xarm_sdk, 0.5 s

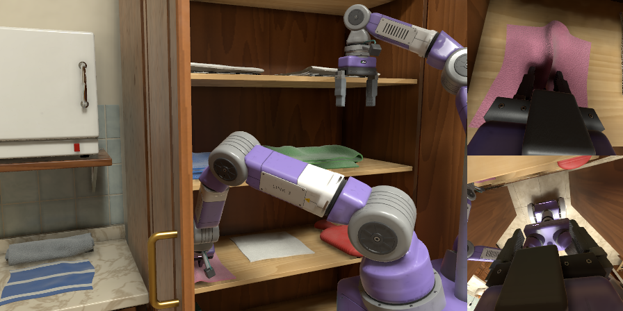R 362 -27 1303, 0 0 -100, 0 -100 0, 94. L 614 381 802, 71 -5 -70, -7 -100 0, 41. Camera -538 715 1299, 92 -38 -13, -38 -92 0
right.set_servo_cartesian([361.7, -27.4, 1302.7, -180.0, 0.0, 0.0])
right.set_gripper_position(850)
left.set_servo_cartesian([614.1, 380.8, 801.9, 179.9, -45.7, -3.9])
left.set_gripper_position(369)

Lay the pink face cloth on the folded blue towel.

right.set_servo_cartesian([362.1, -27.1, 1302.6, -180.0, 0.0, 0.0])
left.set_servo_cartesian([610.7, 381.3, 799.2, 180.2, -44.7, -4.2])
left.set_gripper_position(136)
